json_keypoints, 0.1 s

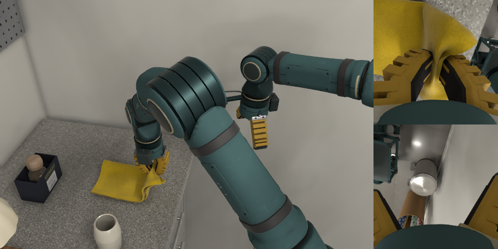R 475 303 168, 0 0 -100, 92 40 1, 87. L 393 544 72, 7 -5 -100, -1 -100 5, 8. Camera -295 315 782, 77 16 -62, 20 -98 0
{"right": {"points": [474.3, 302.8, 287.7, 425.7, 281.7, 167.4, 523.8, 324.9, 168.0]}, "left": {"points": [385.3, 550.6, 192.0, 393.2, 530.3, 73.2, 393.4, 558.1, 71.7]}}

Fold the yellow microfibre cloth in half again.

{"right": {"points": [474.4, 302.9, 287.6, 425.7, 281.8, 167.4, 523.8, 324.9, 167.9]}, "left": {"points": [387.0, 604.9, 203.8, 394.4, 565.3, 89.9, 394.6, 592.5, 83.9]}}
